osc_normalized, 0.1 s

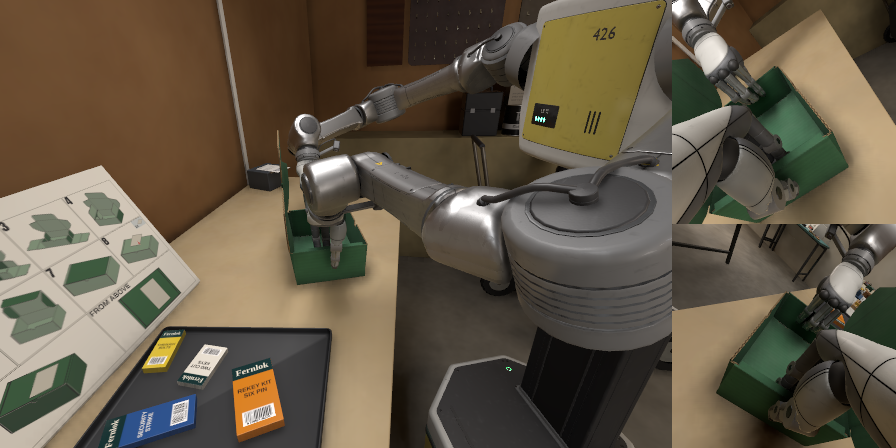R 557 -271 910, -1 0 -100, 2 100 0, 3, tips 16 36 135, 25 55 136, 6 56 134, -11 56 131. L 556 -62 900, 0 0 -100, 0 100 0, 4, tips 16 -36 133, 25 -55 135, 6 -56 135, -12 -56 130. Camera 636 527 1263, -14 -89 -43, -98 17 -4

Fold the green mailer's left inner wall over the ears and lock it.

[0.002, 0.002, 0.000, 0.000, 0.000, 0.000, 1.00, 0.000, 0.000, 0.000, 0.000, 0.000, 0.000, 0.000, 0.000, 0.000, 0.000, 0.000, 0.000, 0.002, 0.002, 0.001, 0.000, 0.000, 0.000, 0.99, 0.000, 0.000, 0.000, 0.000, 0.000, 0.000, 0.000, 0.000, 0.000, 0.000, 0.000, 0.000]
